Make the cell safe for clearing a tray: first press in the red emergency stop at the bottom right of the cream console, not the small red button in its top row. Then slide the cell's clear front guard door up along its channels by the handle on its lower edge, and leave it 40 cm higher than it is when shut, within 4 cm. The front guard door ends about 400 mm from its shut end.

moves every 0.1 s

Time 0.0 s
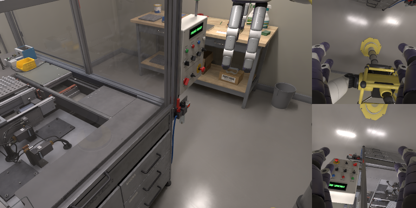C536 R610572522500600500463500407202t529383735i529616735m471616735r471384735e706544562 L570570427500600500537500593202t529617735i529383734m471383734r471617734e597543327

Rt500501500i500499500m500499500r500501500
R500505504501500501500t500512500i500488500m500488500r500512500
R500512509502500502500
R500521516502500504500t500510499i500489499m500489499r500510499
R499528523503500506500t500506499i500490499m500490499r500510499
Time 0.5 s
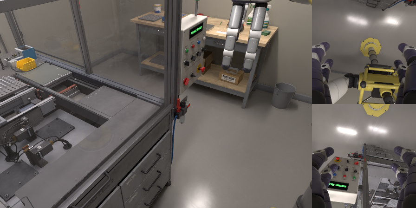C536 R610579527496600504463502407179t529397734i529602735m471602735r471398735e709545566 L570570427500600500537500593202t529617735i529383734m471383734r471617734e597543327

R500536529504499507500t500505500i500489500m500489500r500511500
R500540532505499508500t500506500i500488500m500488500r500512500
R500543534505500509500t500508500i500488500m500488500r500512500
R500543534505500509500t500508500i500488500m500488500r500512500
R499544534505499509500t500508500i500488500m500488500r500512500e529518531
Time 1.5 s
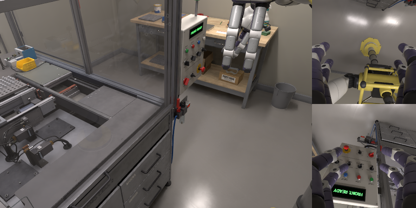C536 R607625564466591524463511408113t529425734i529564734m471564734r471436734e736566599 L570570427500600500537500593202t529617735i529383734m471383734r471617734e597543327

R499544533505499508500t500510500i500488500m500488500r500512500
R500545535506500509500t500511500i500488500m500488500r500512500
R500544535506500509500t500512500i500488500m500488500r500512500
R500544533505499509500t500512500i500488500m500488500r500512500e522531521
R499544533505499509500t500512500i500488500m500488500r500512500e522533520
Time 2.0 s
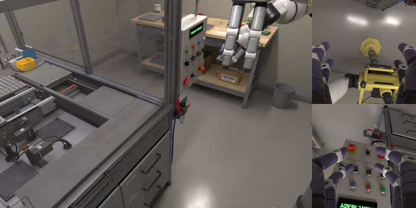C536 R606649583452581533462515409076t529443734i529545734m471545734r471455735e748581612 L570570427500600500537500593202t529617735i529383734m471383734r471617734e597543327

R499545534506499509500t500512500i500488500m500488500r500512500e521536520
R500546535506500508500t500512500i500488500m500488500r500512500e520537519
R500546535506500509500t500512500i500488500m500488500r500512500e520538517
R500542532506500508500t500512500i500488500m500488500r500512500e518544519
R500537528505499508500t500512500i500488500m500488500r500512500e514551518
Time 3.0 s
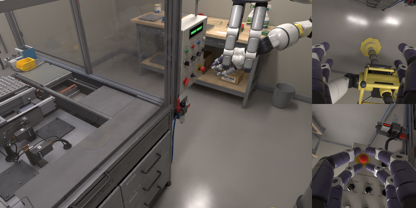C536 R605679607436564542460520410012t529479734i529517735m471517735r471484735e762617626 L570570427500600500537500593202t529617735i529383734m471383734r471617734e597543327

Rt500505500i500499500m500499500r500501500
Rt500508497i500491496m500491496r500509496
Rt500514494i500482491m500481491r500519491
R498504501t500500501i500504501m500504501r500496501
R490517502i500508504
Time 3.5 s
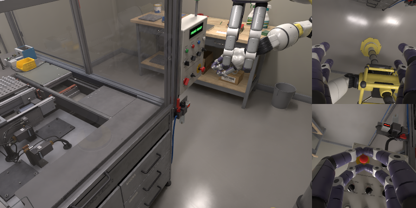C536 R604681607436564543460520411000t529486733i529510732m471512733r471488733e762617626 L570570427500600500537500593202t529617735i529383734m471383734r471617734e597543327

R482528504m500505502r500495502
R477529507e477511504
R477521510i500501500e481512504
R481509510
R485502510
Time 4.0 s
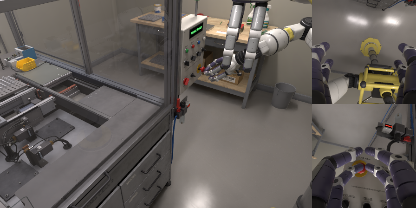C536 R593691612437565543460520411005t529484734i529515735m471515734r471486733e751620628 L570570427500600500537500593202t529617735i529383734m471383734r471617734e597542328

R486499509
R488500507
R491499505r500496503
Rr500493504
R492498503r500491505 L498501501
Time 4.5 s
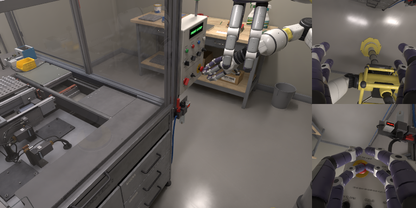C536 R592692614437564543459519411005t529484734i529516735m471515734r471490731e750621628 L570570427500600500537500593202t529617735i529383734m471383734r471617734e597543327

Rr500490506
R494497502t500492500i500508500m500508500r500481506 L497502500t500493500i500507500m500507500r500493500
R502494496t500480500i500520500m500520500r500465506 L492508498502498500500t500488500i500512500m500512500r500488500
R514490489t500472500i500530500m500530500r500451504e511496499 L486515495503496501500t500489500i500511500m500511500r500489500
R526488482t500478500i500523500r500450501e518497499 L480523490505495502500t500492500i500511500m500511500r500489500
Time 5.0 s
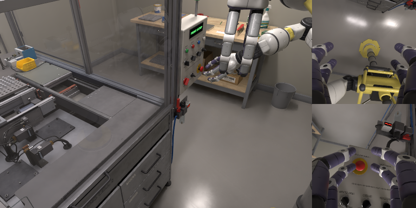C536 R595689610436564543460520410054t529459734i529539735m471539734r471451737e752621628 L566575425499600503533498594183t529604735i529396735m471396735r471604735e596544324

R534488478t500489500r500481498e522499499 L476528489507493502500t500494500i500511500m500511500r500489500
R535488476r500506498e522501499 L471533488509491502500t500495500i500511500m500511500r500489500
R533488478r500515499e521501499 L466537487509490503500t500494500i500511500m500511500r500489500
R528490481r500512500e517500499 L466538486510491503500t500493500i500511500m500511500r500489500
R523492485e511499498 L466539486510491503500t500492500i500511500m500511500r500489500
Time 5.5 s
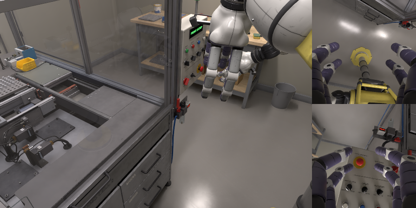C536 R613682598435564542460519410068t529453734i529547735m471547734r471451734e765622627 L549594420493598517517484597153t529593735i529414735m471414735r471586735e590555305

R512497492 L465539485510490503500t500492500i500511500m500511500r500489500e480540460
L465539486510490503500t500491500i500511500m500511500r500488500
L465540487509491503500t500491500i500511500m500512500r500488500
L467539487509491503500t500491500i500512500m500512500r500488500e484543466
L468537487509490503500t500490500i500512500m500512500r500488500e486545466
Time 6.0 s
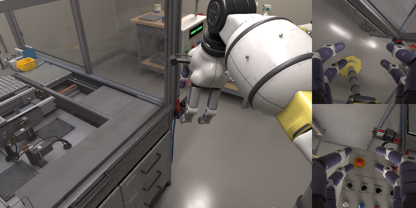C536 R615682597436564542460519410068t529453734i529547735m471547734r471453735e766622627 L530615414483594531500469595121t529579735i529432735m471432735r471567735e581576285

L465541485510490503500t500490500i500512500m500512500r500488500e494541466
L466540486510491503500t500490500i500512500m500512500r500488500
R501499500 L468538487509490503500t500490500i500512500m500512500r500488500
L466539487509490504500t500489500i500512500m500511500r500489500
R500501500 L466540487509490504500t500488500i500505500m500505500r500495500
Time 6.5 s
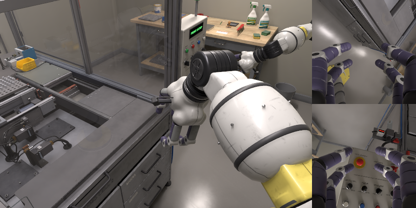C536 R615682597436564542460520410068t529453734i529547735m471547734r471453735e766622627 L511636407472587541485453587085t529561735i529450735m471450735r471550735e579596270

L467541486509490503500t500488500i500504500m500504500r500496500e504535474
L467539487510490504500t500488500e506533476
L467539487510490504500t500497499i500508499m500508499r500492499e506534478
R500500500 L467540487509490504500t500490498i500519496m500519496r500481496e505535480
L466540486509490504500t500498500i500499500m500499500r500501500e506532482
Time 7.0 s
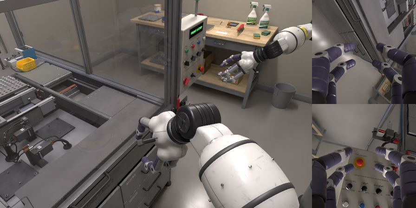C536 R615682597436564542460520410068t529453734i529547735m471547734r471453735e766622627 L492657401460578549473439574056t529545734i529464733m471464733r471536733e580614259

L467540487509490504500i500493501
L467540487510490504500t500502501
L466540487510489504500
L466541486509489504500
L467540487509490504500e504520492
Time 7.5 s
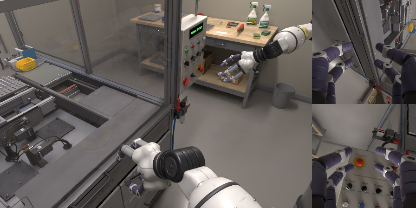C536 R615682597437564543460520411068t529453734i529547735m471547734r471453735e766621627 L473678394447567552463427557068t529547735i529454734m471453735r471547735e582628252

L467540488509490504500e503516494
L466541487509489504500e501514496
L466541487509489504500e498514499
L468538488509490504500e495512503
L471536488508491504500e494511504
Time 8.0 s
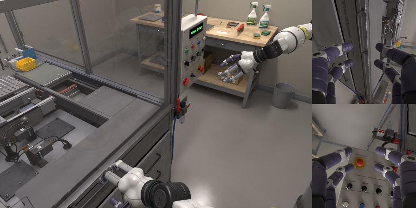C536 R615682597437564543460520411068t529453734i529547735m471547734r471453735e766621627 L454699388434555551458417537068t529547735i529453734m471453735r471547735e581634252

L475531490507492503500
L481522492505494503500
L488516495503495502500e496513502
L494508498e497510502
hold
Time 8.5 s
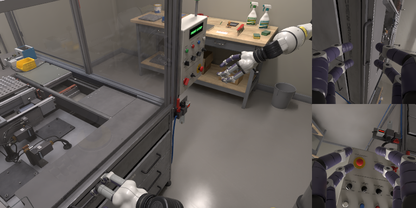C536 R615682597437565543460520411068t529453734i529547735m471547734r471453735e766621627 L447708385429550549458413528068t529547735i529453734m471453735r471547735e579640254

hold
hold
L488507506t500493500i500507500m500507500r500493500e491503508
L478514514t500488500i500512500m500512500r500488500e481504518
L473519519t500488500i500512500m500512500r500488500e474501527
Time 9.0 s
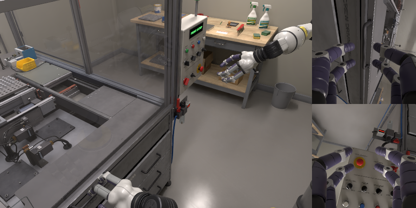C536 R615682597437564543460520411068t529453734i529547735m471547734r471453735e766621627 L441712389429551549458414528050t529537735i529462734m471462735r471538735e575640258

L474517519t500488500i500512500m500512500r500488500e477500525
L481512513t500488500i500512500m500512500r500488500e482501521
L487509509t500488500i500512500m500512500r500488500
L493505504t500488500i500512500m500512500r500488500
L496500502t500495500i500505500m500505500r500495500
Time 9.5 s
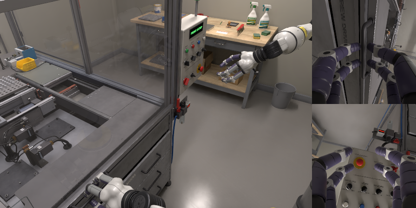C536 R615682597437564543460520411068t529453734i529547735m471547734r471453735e766622627 L433717394428550549458413528013t529518735i529480735m471480735r471520735e566640267

L499501501t500496500i500505500m500506500r500494500
Lt500497499i500503499m500504499r500496499
Lt500492497i500511496m500511496r500489496
Lt500497499i500504499m500504499r500496499
Lt500502501i500499501m500499501r500501501
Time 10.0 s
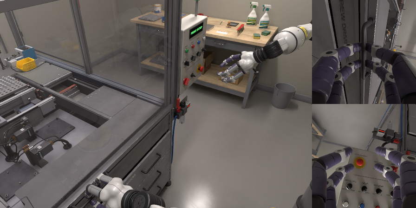C536 R615682597437564543460520411068t529453734i529547735m471547734r471453735e766622627 L432717395428550548458413528001t529513733i529486733m471486734r471513733e566641268

Lt500504502i500498502r500504502
L500495500
L500489500t500501500
L500479500
L500465500e504484497
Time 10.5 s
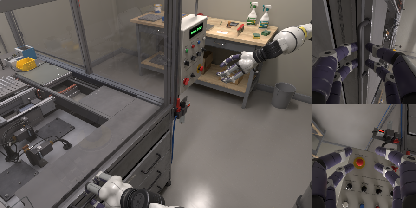C536 R614682597437564543460520411068t529453734i529547735m471547734r471453735e766622627 L432713395428550548458414528017t529516734i529474738m471473738r471516734e566640267

L501450500i500509496m500510496e507480494
L501438500i500516494m500517494e507478495
L502432500i500522492m500523492e508476495
L502432500i500524491m500525491e507478496
L501434500i500525490m500526490e506479498
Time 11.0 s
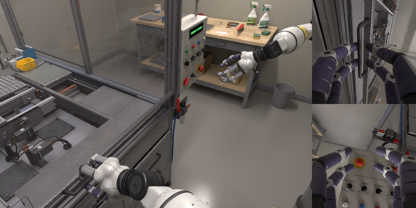C536 R614682597436564543460520411068t529453734i529547735m471547734r471453735e766621627 L432685395428550549458413527013t529516734i529477737m471477737r471516735e569630265

L501436500i500523491m500524491e505481499
L501437500i500520491m500521491e504483500
L501436500m500518492e503482502
L501437500i500516493e502481504
L501437500m500516494e502482504
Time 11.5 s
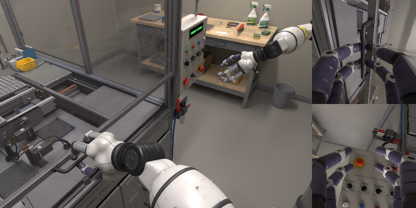C536 R614682597437564543460520411068t529453734i529547735m471547734r471453735e766621627 L432655395429550549458414528004t529516734i529486733m471486733r471516735e571621266

L501437499m500515494e501481506
L501438499i500513495m500514494e501480507
L501441500m500513495e500481508
L501448500i500511496m500512495e500483508
L501457500i500510496e500485507
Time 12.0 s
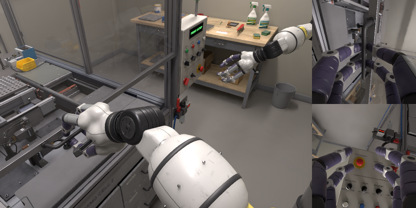C536 R615682597437564543460520411068t529453734i529547735m471547734r471453735e766621627 L432626395429550549458414528001t529516734i529489733m471489733r471516735e571611270

L500468500i500508497m500510496e500488506
L500477500m500508496
L501485499i500505498m500507497
L501491499i500504498m500505497
Li500503499m500505498
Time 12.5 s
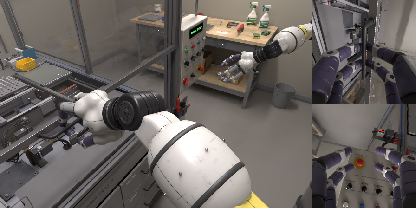C536 R615682597437564543460520411068t529453734i529547735m471547734r471453735e766621627 L432618395429550548458414528002t529516734i529488733m471488733r471516735e571607272

L501497500i500503499m500504498
Li500503499m500504498
Li500502499m500504498
L502498499t500512500i500489499m500490499r500512500
L504497497t500524500i500473499m500475499r500524500
L510493493i500470499m500472499
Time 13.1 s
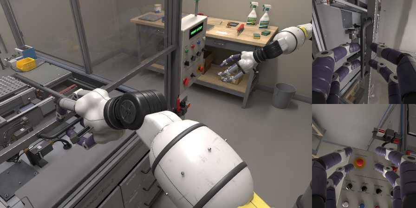C536 R615682597436564543460520411068t529453734i529547735m471547734r471453735e766621627 L433616394428550548459413528039t529534734i529470733m471471733r471532735e571607271

L517490488i500481501m500480501
L524485483i500495502m500493502
L530481480m500500502
L533478478i500503501m500502501e517504480
L531479479m500502500e516503482
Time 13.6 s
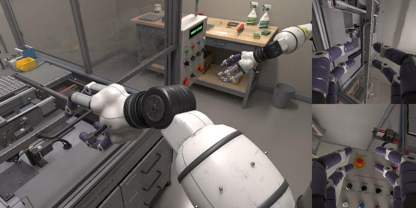C536 R615682597436564542460519410068t529453734i529547735m471547734r471453735e766622627 L448606384427549548459413527055t529540734i529460735m471459735r471540735e579611262

L525484483e512503487
L517490489
L509495493
L504498498
hold
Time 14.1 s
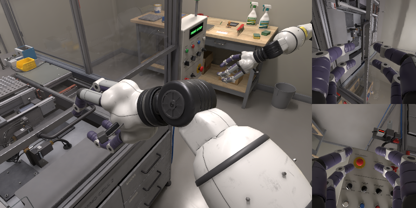C536 R615682597436564543460520411068t529453734i529547735m471547734r471453735e766622627 L455601379428550549459413528054t529540734i529460735m471460734r471540735e583612257

hold
hold
hold
hold
hold
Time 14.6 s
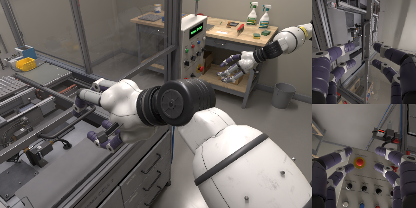C536 R615682597436564543460520411068t529453734i529547735m471547734r471453735e766621627 L455601380428550548458413528054t529540734i529460735m471460734r471540735e582612257

hold
hold
hold
hold
hold
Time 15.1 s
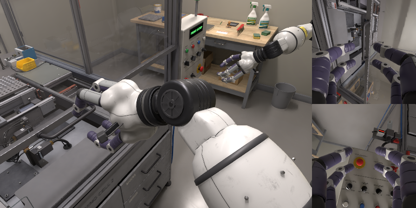C536 R615682597436564543460520411068t529453734i529547735m471547734r471453735e766621627 L455601380428550548458413528054t529540734i529460735m471460734r471540735e582612257

done
